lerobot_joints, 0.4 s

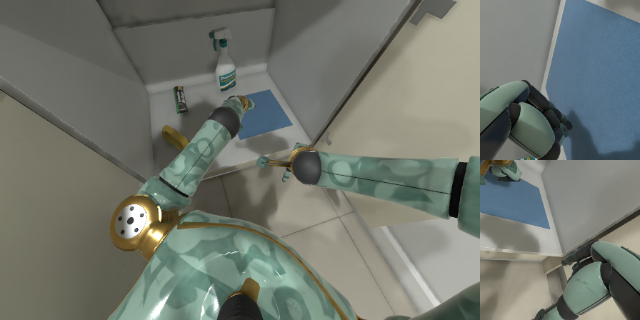R joints 148 1 52 120 91 48 -67, 360 -2 167, 0 2 -100, 100 -1 0, 57, tips 13 -8 104, 13 87 105, 5 37 62. L joints 99 -7 -33 55 -69 17 50, 598 271 45, 29 49 -82, -86 50 0, 0, tips 17 -37 68, 15 -39 104, 5 -37 63. Torso joints 22. Camera 111 31 576, 42 22 -88, 47 -89 0
{"right_j1.pos": 147.7, "right_j2.pos": 1.3, "right_j3.pos": 52.1, "right_j4.pos": 120.2, "right_j5.pos": 91.1, "right_j6.pos": 47.5, "right_j7.pos": -67.4, "right_grip.pos": 71, "right_thumb_x.pos": 12.8, "right_thumb_y.pos": -8.2, "right_thumb_z.pos": 103.9, "right_index_x.pos": 13.0, "right_index_y.pos": 86.9, "right_index_z.pos": 104.6, "right_middle_x.pos": 4.8, "right_middle_y.pos": 36.9, "right_middle_z.pos": 62.2, "left_j1.pos": 98.9, "left_j2.pos": -6.8, "left_j3.pos": -32.9, "left_j4.pos": 55.3, "left_j5.pos": -68.8, "left_j6.pos": 17.0, "left_j7.pos": 49.7, "left_grip.pos": 0, "left_thumb_x.pos": 17.3, "left_thumb_y.pos": -36.8, "left_thumb_z.pos": 67.6, "left_index_x.pos": 14.7, "left_index_y.pos": -38.8, "left_index_z.pos": 104.1, "left_middle_x.pos": 5.1, "left_middle_y.pos": -36.6, "left_middle_z.pos": 62.5, "t1.pos": 22.1}

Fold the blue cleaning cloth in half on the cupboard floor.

{"right_j1.pos": 133.7, "right_j2.pos": -4.2, "right_j3.pos": 45.6, "right_j4.pos": 102.1, "right_j5.pos": 85.2, "right_j6.pos": 42.5, "right_j7.pos": -67.7, "right_grip.pos": 41, "right_thumb_x.pos": 12.9, "right_thumb_y.pos": 8.8, "right_thumb_z.pos": 104.6, "right_index_x.pos": 13.1, "right_index_y.pos": 69.6, "right_index_z.pos": 105.2, "right_middle_x.pos": 4.8, "right_middle_y.pos": 36.6, "right_middle_z.pos": 62.9, "left_j1.pos": 97.9, "left_j2.pos": -6.6, "left_j3.pos": -32.9, "left_j4.pos": 54.3, "left_j5.pos": -68.4, "left_j6.pos": 16.6, "left_j7.pos": 49.4, "left_grip.pos": 0, "left_thumb_x.pos": 17.2, "left_thumb_y.pos": -36.8, "left_thumb_z.pos": 67.6, "left_index_x.pos": 14.1, "left_index_y.pos": -40.0, "left_index_z.pos": 105.0, "left_middle_x.pos": 5.0, "left_middle_y.pos": -36.6, "left_middle_z.pos": 62.7, "t1.pos": 22.1}
